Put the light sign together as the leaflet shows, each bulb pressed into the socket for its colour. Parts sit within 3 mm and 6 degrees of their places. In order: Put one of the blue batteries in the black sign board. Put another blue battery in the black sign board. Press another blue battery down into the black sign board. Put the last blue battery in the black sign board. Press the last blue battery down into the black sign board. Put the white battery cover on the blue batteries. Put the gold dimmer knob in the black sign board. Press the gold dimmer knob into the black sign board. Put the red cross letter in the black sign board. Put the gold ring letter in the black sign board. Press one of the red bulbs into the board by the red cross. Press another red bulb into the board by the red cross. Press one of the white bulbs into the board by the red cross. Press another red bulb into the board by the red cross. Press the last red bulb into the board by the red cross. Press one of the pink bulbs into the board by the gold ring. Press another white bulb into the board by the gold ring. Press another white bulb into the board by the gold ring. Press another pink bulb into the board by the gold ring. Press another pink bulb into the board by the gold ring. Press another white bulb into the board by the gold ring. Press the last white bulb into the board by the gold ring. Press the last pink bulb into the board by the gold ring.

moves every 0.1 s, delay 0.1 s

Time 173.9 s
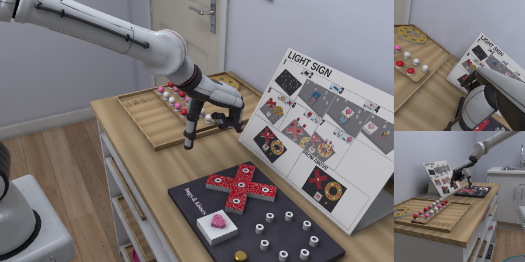C534 R512636456502600500587498549092t522490677i522645677m509562605r486557593l469555584e394534400

R486497545501491501500
R486498545501489501500
R489499545501489501500
R491500547502489501500
R495500547502489501500
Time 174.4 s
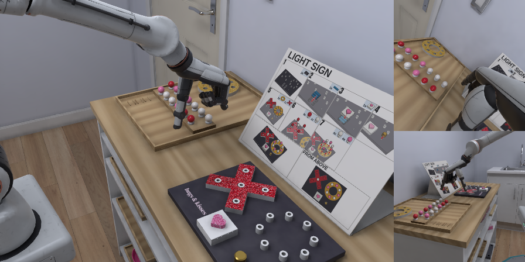C534 R505635481501600500577499563100t521484675i521649676m509562605r486557593l469555584e399534404

R497500548502489500500
R500501546501490500500
R503501545501490501500
R506501544502490501500
R508501543502490500500
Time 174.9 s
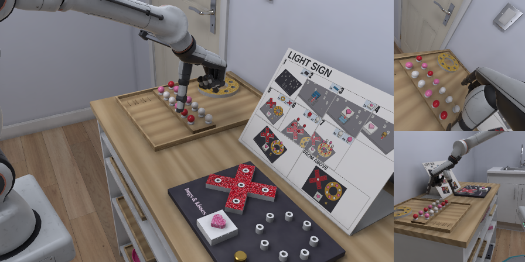C534 R503635507500600499563500578100t521484675i521649676m509562605r486557593l470555584e410538415

R509502544502489500500
R511503544502489500500
R512502546502490500500
R512502547502490500500
R513504544502490500500
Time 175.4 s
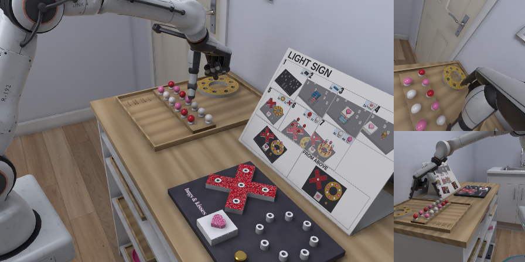C534 R508637533500600499546501589100t521484675i521649676m509562605r486557593l470555584e424547431

R515507541502490500500
R516509537502490500500
R517509535502491500500
R516510533503493500500
R514511530502495500500
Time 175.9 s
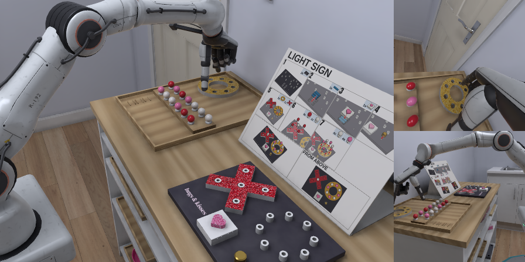C534 R515641555499600498529502596100t521484675i521649676m509562605r486557593l470555584e438567448

R511510524502497500500
R508508518
R506505510
hold
hold
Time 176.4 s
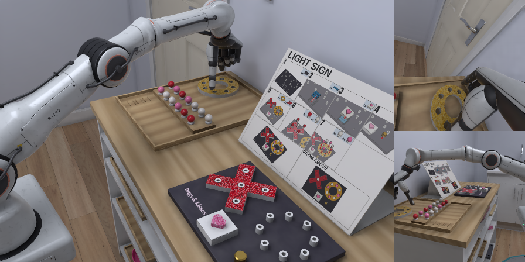C534 R519647568498600500524501597100t521484675i521649676m509562605r486557593l470555584e446589458

hold
hold
hold
hold
R500498498
hold
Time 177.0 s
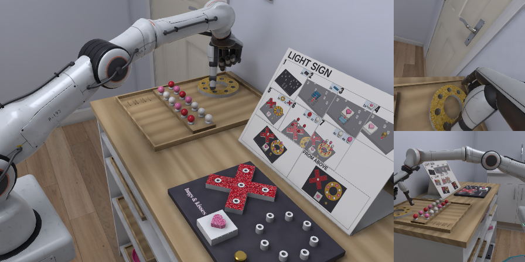C534 R520647568499600500524500597100t521484675i521649676m509562605r486557593l470555584e446589458

R500498498
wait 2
Rt500495498i504503499m499497499
Rm499501504
Ri504503499m499501504
Rt500500501i504503499m499501504
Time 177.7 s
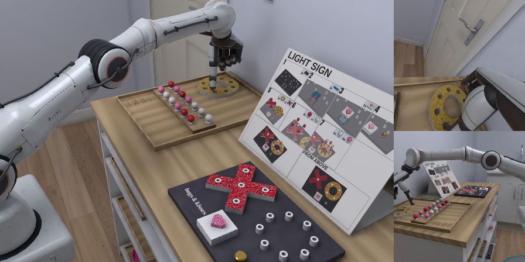C534 R520646568499600500524500597102t521481674i525647677m508561606r486557593l470555584e446589458

Rt500502501i504503499m499501504
Rt500501500i504503499m500501504
Rt500498499i502503499m500501504
Rm500502504
Ri500503499m500502504
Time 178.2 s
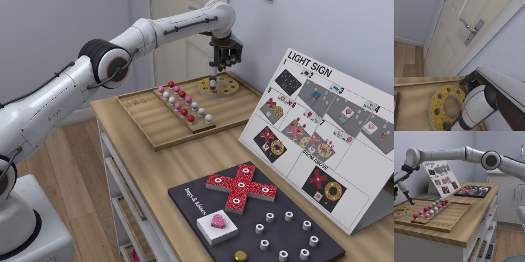C534 R520646568499600500524500597103t521479673i530644678m507563613r486557593l470555584e446589458

Rm500502504
Rm500502504
Rm500502504
Rm500502503
Rt500501501i501503499m500502507
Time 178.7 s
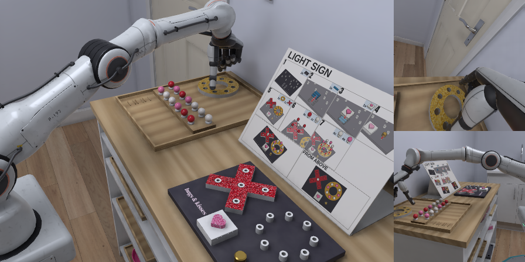C534 R520646568499600500524500597106t521478673i530645678m507566620r486557593l470555584e446589458

Rt500503501i502504499m500512527
Rt500504502i503504499m500534547
Rt500504501i503503499m501567546
Rm502564527
Rm501539506
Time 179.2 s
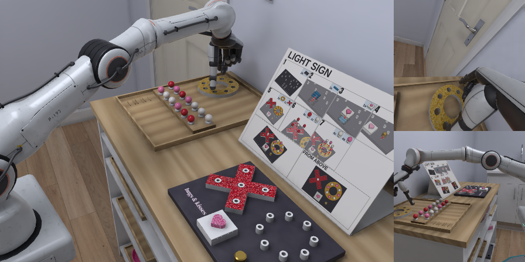C534 R520646568499600500524500597123t521482674i533648677m508604671r486557593l470555584e446589458

Rm501518499
Rm500508499
Rt500499500
hold
R498499497500501500500t500512502i500496500m500493500
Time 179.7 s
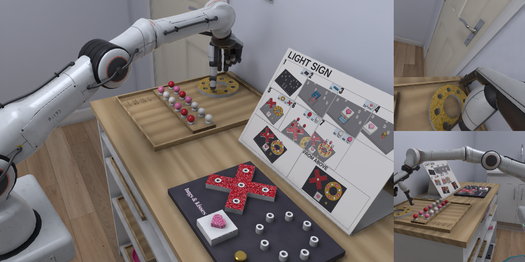C534 R520646568499600500524500597136t521484675i534646678m509649678r486557593l470555584e446589458

R497500495500503500500t500517501i500490500m500487500
R495499494500506500500t500515501i500491500m500487501
R493500492500509500500t500510500i500495498m500487500
R492499490500510499500t500511500i500494499m500488500
R492499489500510499500t500512500i500490500m500488500
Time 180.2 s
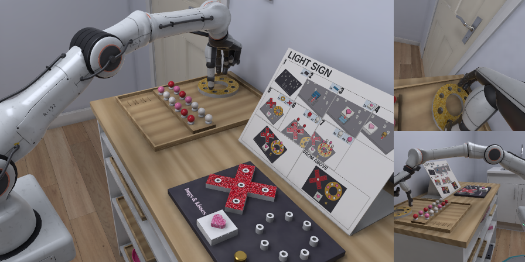C534 R518647566498600501532500595110t521502677i533634679m509634678r486557593l470555584e442579455

R492499490500510500500t500511500i500489500m500488500
R492500491500511500500t500510500i500489500m500488500
R492500491500511499500t500509500i500489500m500488500
R492499491499510499500t500509500i500489500m500488500
R492499491499509500500t500509500i500488500m500488500
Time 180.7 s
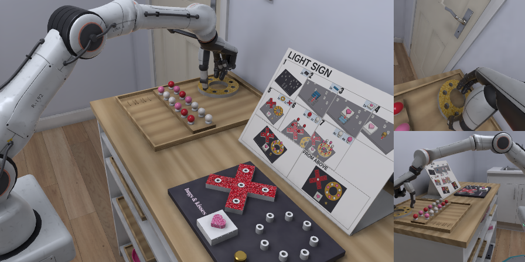C534 R514647561499600502551499586075t521519677i533618678m509613678r486557593l470555584e435566451

R493499492499508500500t500509500i500488500m500495500
R495499493500507500500t500507500i500495500m500495500
R496499495500505500500t500502500i500495500
R498499497499503500500t500499500i500498500m500499500
R499499498t500504499i500495499m500498499r500500499l501501499
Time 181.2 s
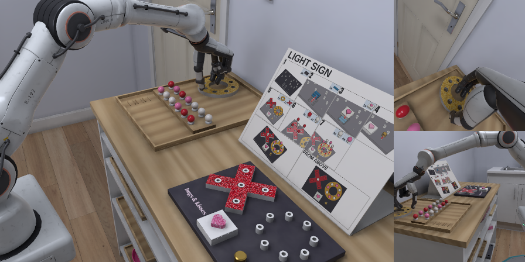C534 R511647557499600502563499577050t521531677i533604678m509601678r486557593l469555584e430561448

Rt500502500i500499500m501500500r500500501l501500501
Rt500504499i500497499m500498499r500500499l501500500
Rt500499500i500501500m500500501r500500501l500500501
R500501499t500499500
R500503499
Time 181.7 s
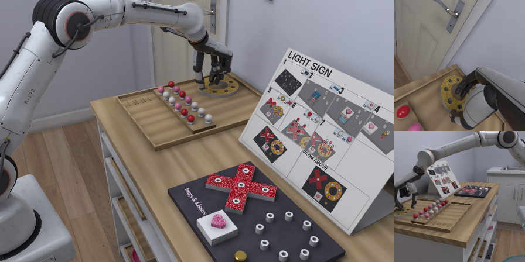C534 R511647557499600501564500577046t521533676i533600678m509600678r486557594l470555584e430561448

R500505499
R500505499499500500500
R501505499
R501504499
R500504498
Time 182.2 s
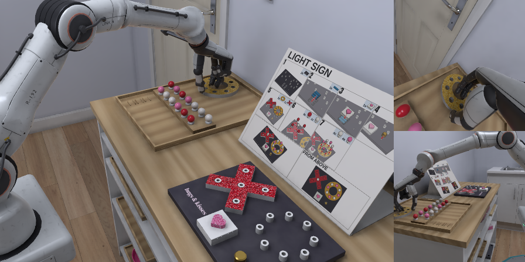C534 R512651557499600500564501577047t521532676i533601678m509600678r486557594l470556585e431562449

R500504498
R501504499
R501502499
R500501499
hold
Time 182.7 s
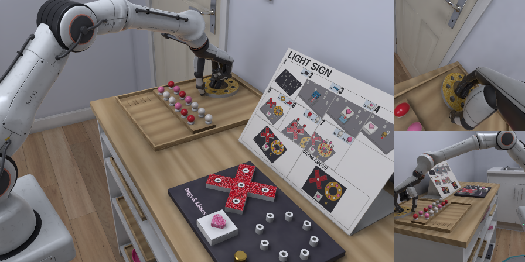C534 R512653557499600500564501577047t521532676i533601678m509600678r486557594l470556585e431563450

R500500499
R500500499
R500501498
R499501498
hold
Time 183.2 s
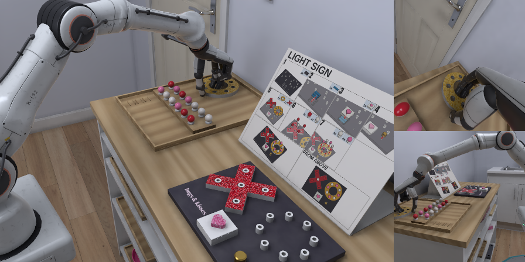C534 R512654557499600500564501577047t521532676i533601678m509600678r486557594l470556585e431563450

R499501499
R499501499500500501500m500500499
R499502498
R500499499500500500500
hold
Ri501499500
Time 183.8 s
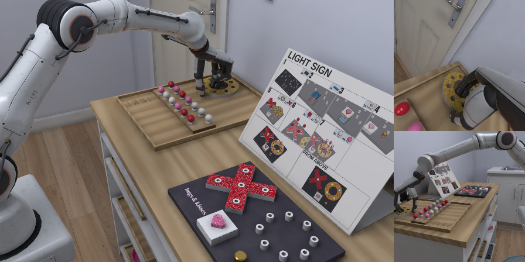C534 R512654557499600500564501577047t521532676i533601678m509600677r486557594l470556585e431563450

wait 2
Ri500500501m500500501
R499499498t500504500i500496500m500496500
Ri500495500m500496500
Rt500504500i500494500m500495500
R500499499t500499500i499500500m500501500
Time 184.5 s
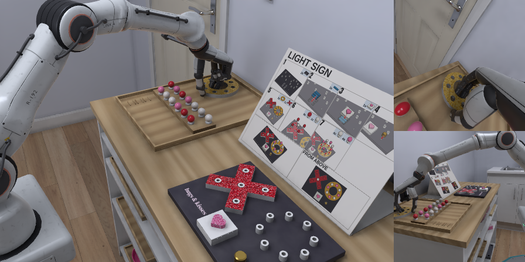C534 R512654557499600500564501577041t521535677i534597678m509597678r486557594l470556585e431563450

Rt500506499i499497499m500498499r500500498l500500499
Rt501513497i499495498m500495498r500500496l500500496
Rt501518496i499492498m500492498r500500496l501501496
Rr500500496l501501496
Ri499492499r500500496l501501496
Rm499492498r500500496
Ri499492498r500501496l500501497
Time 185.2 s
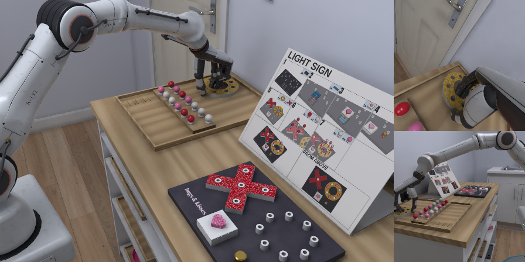C534 R512654557499600500564501577038t521537676i533596678m509596678r486557588l470557579e431563450

Rr500501496l500501497
hold
Rr499501496l500501497
hold
hold
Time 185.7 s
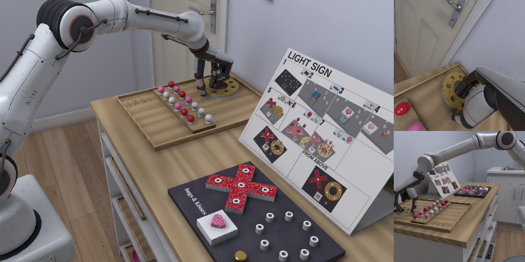C534 R512654557499600500564501577038t521537676i533596678m509596678r486558582l470558575e431563450

R500498499r500502498l500501499
R500497499
R500495499
R500493499
R500492498
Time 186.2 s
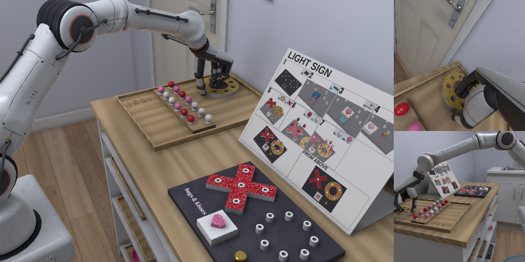C534 R512653557499600500564501577038t521537676i533596678m509596678r486560580l469560572e431563450

R500493498
R500495499
hold
R499498499
hold
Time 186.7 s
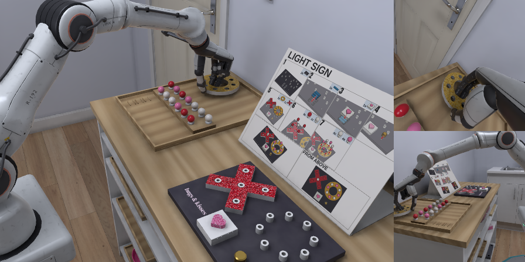C534 R512651557499600500564501577038t521537676i533596678m509596678r486560580l469560572e431563449

hold
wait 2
R498490496
R496481493
R490474486
R483475479
